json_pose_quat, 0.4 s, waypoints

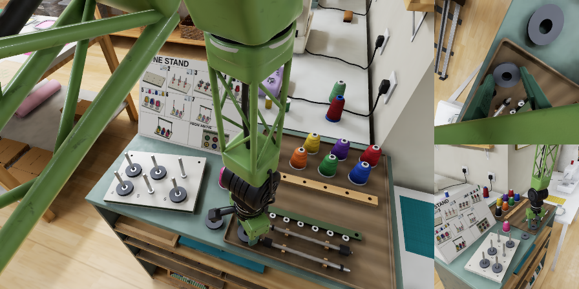R 719 -168 20, 0 1 -100, 64 77 0, 50. Camera 435 -261 683, 60 34 -73, 44 -90 -6
{"arm": {"position": [0.719, -0.168, 0.020], "rotation": [0.001, -0.338, -0.941, -0.002], "gripper": 0.050}}

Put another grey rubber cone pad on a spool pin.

{"arm": {"position": [0.730, -0.160, 0.019], "rotation": [-0.001, -0.341, -0.940, -0.001], "gripper": 0.065}}
